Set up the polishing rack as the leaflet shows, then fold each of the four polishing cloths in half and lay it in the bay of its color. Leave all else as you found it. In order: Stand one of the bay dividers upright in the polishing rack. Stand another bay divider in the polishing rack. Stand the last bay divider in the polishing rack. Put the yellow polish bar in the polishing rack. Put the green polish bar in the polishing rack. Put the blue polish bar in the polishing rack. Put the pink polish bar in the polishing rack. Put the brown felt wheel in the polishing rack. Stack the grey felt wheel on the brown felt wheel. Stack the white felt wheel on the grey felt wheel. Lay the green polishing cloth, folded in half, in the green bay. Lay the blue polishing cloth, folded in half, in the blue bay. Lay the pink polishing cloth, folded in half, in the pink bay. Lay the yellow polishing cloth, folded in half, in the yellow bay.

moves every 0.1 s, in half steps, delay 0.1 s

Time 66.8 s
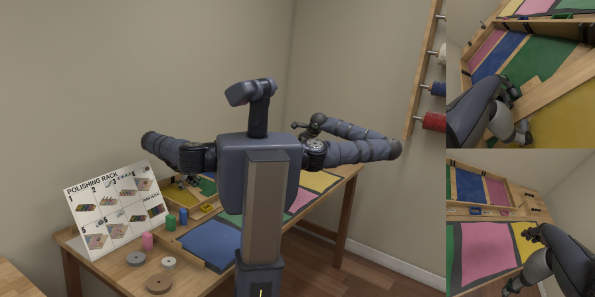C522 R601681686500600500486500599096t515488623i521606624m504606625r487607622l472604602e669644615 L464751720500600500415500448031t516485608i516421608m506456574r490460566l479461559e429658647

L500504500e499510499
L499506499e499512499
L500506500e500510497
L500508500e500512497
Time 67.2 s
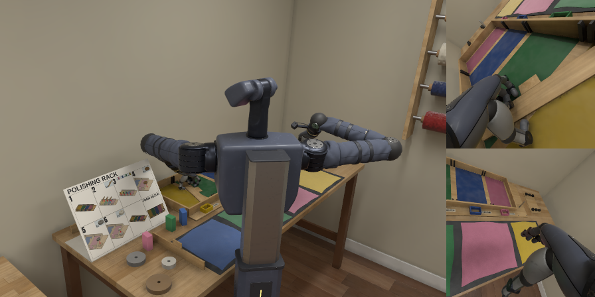C522 R601680686500600500487500599096t515488623i521606624m504606625r487607622l472604602e669644615 L464752720500600500415500448031t516485607i516422608m506456574r490460566l479461559e429660646

L500500500e500498500
hold
hold
hold
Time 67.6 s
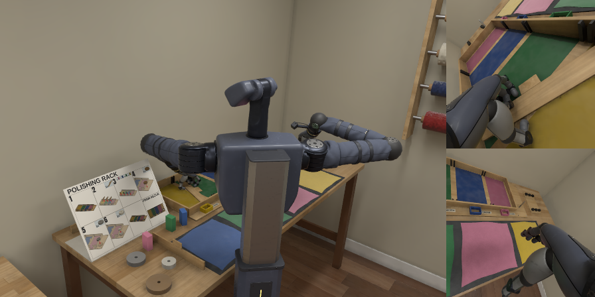C522 R601681686500600500487500599096t515488623i521606624m504606625r487607622l472604602e669644615 L464752721500600500415500448031t516485607i516422608m506456574r490460566l479461559e429660646

hold
hold
Lt500499500
hold
L499502499
hold
L500502500
Lt501501501
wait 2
Lt501496499i501505500
hold
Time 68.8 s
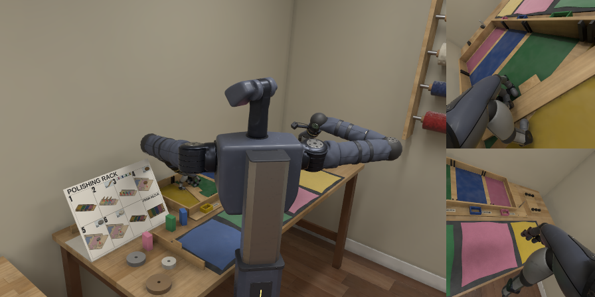C522 R601681686500600500487500599096t515488623i521606624m504606625r487607622l472604602e669644615 L464752720500600500415500448031t516485608i516421608m506456574r490460566l479461559e429660646

hold
Lt500495500i500505500
Lt500496500i500505500
Lt500499500i500505500
Lt500500499i500502499
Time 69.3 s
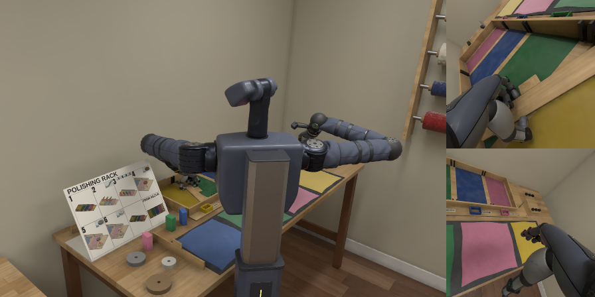C522 R601680686500600500487500599096t515488623i521606624m504606625r487607622l472604602e669644615 L464752720500600500415500448023t516480607i517428608m506456574r490460566l479461559e429660646

Lt500498498i501504498m500500497r500500497l500499498
L499502499t500496498l500500497
L500502500t501495499i501505499m500500497r500500497
L500502500t500495499m500500497r500500497l501500498
Lm500500497r500500497l501499498
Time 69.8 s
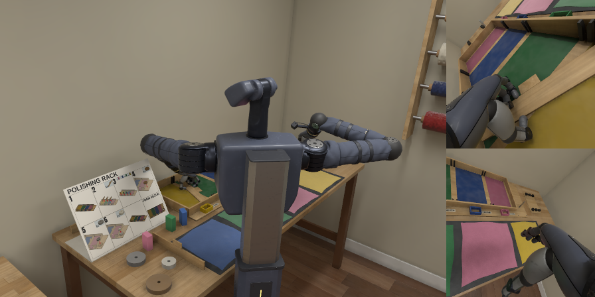C522 R601680686500600500487500599096t515488623i521606624m504606625r487607622l472604602e669644615 L464752720500600500415500448022t517479606i517428607m506456571r490460563l479461556e429660646

Lm500500497l501499498
Lm500500497r500500497l500500498
hold
Lm500500497r500499497l500500498
hold
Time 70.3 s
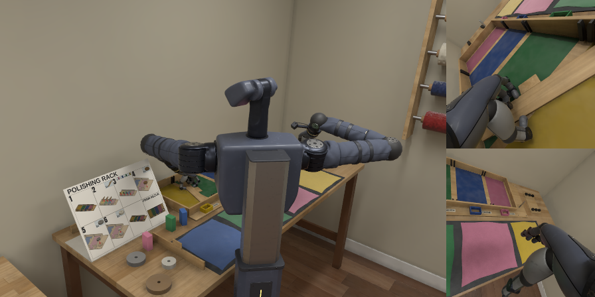C522 R601680686500600500486500599096t515488623i521606624m504606625r487607622l472604602e669644615 L464752720500600500415500448022t517479606i517428607m506456566r490460559l479461554e429660646

Lm500500497r500499498l500499498
hold
hold
Lm500499499r500499499l500499499
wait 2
L500496500r500499499
L501492499
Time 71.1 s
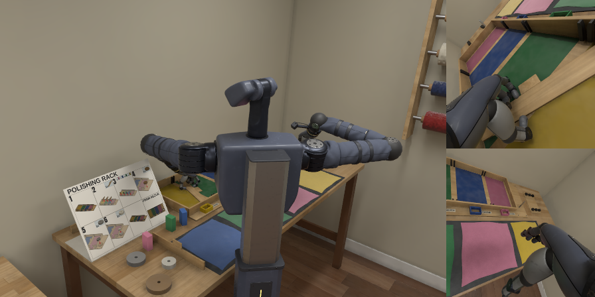C522 R601680686500600500487500599096t515488623i521606624m504606625r487607622l472604602e669644615 L464752720500600500415500448023t517479606i517428608m506455562r490458556l478459551e429660646

L501486499e491496495
L500482500e491498495
L500482500e493494496
L501482501e493494496
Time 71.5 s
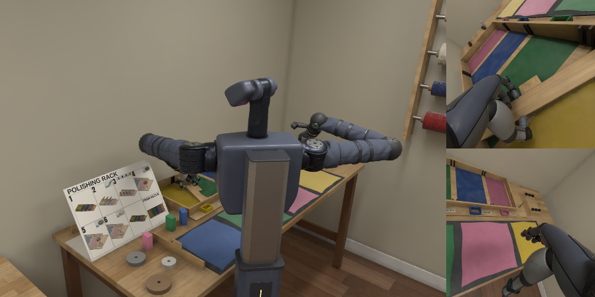C522 R601680686500600500486500599096t515488623i521606624m504606625r487607622l472604602e669644615 L464749720500600500415500448023t516479607i517428608m506455562r490457556l478459551e427659645

L500488500
hold
hold
L500500500
hold
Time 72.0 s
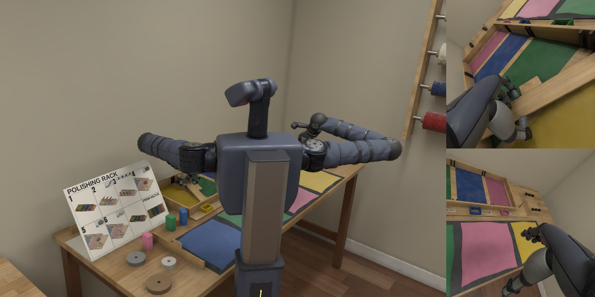C522 R601680686500600500487500599096t515488623i521606624m504606625r487607622l472604602e669644615 L464747720500600500415500448023t516479607i517428608m506455562r490457556l478459551e426658645

L500496500
L500492500
L500488500e494500495
L501486499e493502493
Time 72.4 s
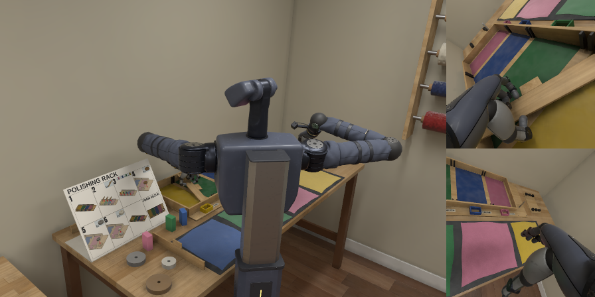C522 R601681686500600500487500599096t515488623i521606624m504606625r487607622l472604602e669644615 L464746720500600500415500448022t516479606i517428608m506455562r490457556l478459551e426658645

L500490500e496502496
L496494504e499506499
L492498509e503510500
L491498513e506512503
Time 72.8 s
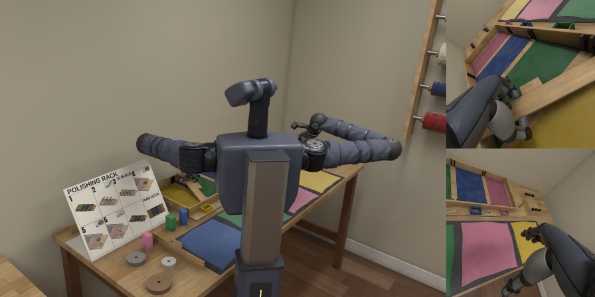C522 R601681686500600500487500599096t515488623i521606624m504606625r487607622l472604602e669644615 L464744721500600500415500448022t516479606i517428608m506455562r490457556l478459551e425658643

L489500515
L492500515
L494500516
L491500513
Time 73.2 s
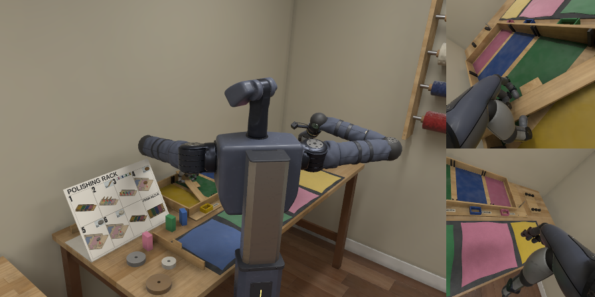C522 R601680686500600500487500599096t515488623i521606624m504606625r487607622l472604602e669644615 L462744724500600500415500448022t516479606i517428608m506455562r490457556l478459551e427661644

L491500510
L495500509
hold
hold
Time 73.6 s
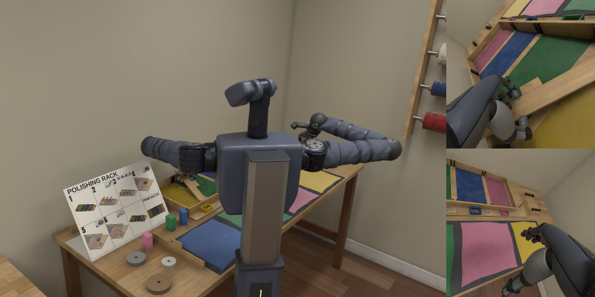C522 R601680686500600500487500599096t515488623i521606624m504606625r487607622l472604602e669644615 L460744727500600500415500448022t516479606i517428608m506455562r490457556l478459551e429662646

hold
L499502501
hold
L500504500
hold
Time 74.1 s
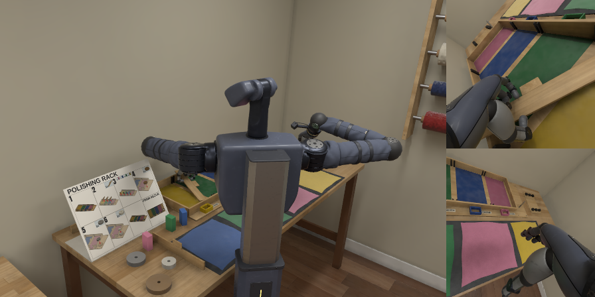C522 R601681686500600500487500599096t515488623i521606624m504606625r487607622l472604602e669644615 L460744727500600500415500448022t516479606i517428608m506455562r490457556l478459551e429663646

hold
Lt500498500i500503499
Lt501500500i500501500
Lt500502500i500498500
Lt500503500i500497500
Lt498504500i500495500
Lt498507504i498492504m500501503r500501502l500501501
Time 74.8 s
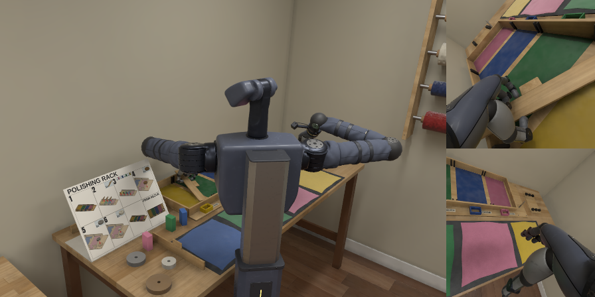C522 R601681686500600500487500599096t515488623i521606624m504606625r487607622l472604602e669644615 L460745727500600500415500448027t516482607i517425608m506455562r490457556l478459551e429663646

Lt499507506i499492506m500501507r500502506l500502505
Li499495505m500501509r500501505
Lr500501503
Lm500500505r500500502
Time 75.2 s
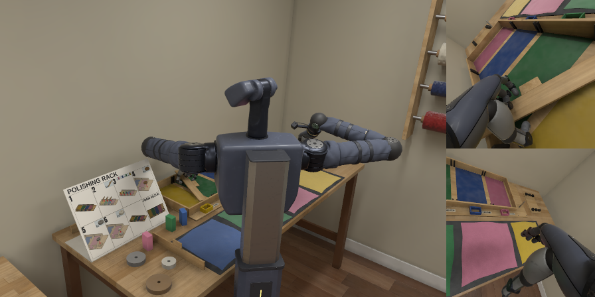C522 R601681686500600500487500599096t515488623i521606624m504606625r487607622l472604602e669644615 L460745727500600500415500448037t515489612i516417614m506457570r490459561l478461555e429663646

Lr500500502l501500502
Lm500500502r500500502
Lr500500502
Lr500500502l500500502
Lr500500502
Lr500500502l500500502
Le498516493
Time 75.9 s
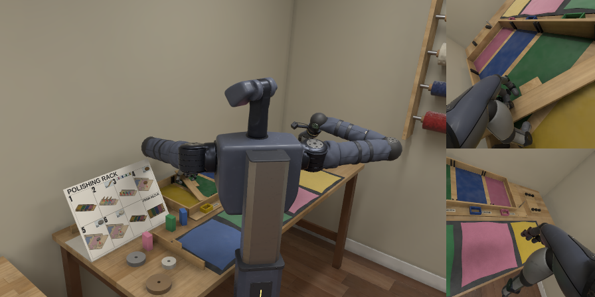C522 R601681686500600500487500599096t515488623i521606624m504606625r487607622l472604602e669644615 L460745727500600500415500448037t515489613i516418614m506457574r490459564l479461558e429663646

Le497528489
Le497530489
Le499530489
Le501530490
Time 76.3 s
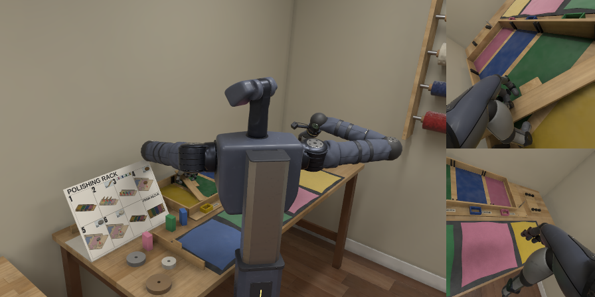C522 R601681686500600500486500599096t515488623i521606624m504606625r487607622l472604602e669644615 L460745727500600500415500448037t515489613i516418614m506457574r490459566l479461559e429668644

Le504530490
Le505532491
Le507530493
Le509530492
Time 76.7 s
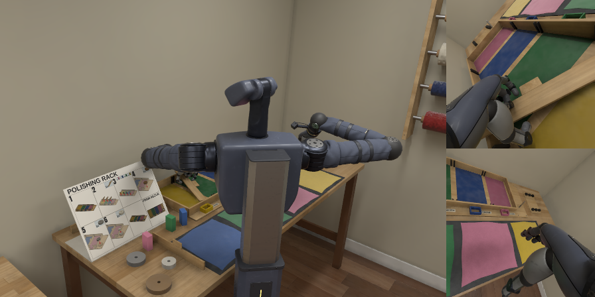C522 R601681686500600500487500599096t515488623i521606624m504606625r487607622l472604602e669643615 L460745727500600500415500448037t515489613i516418614m506457574r490459566l479461559e430674642

Le511530494
Le514532494
Le515532495
L500500500e518528495
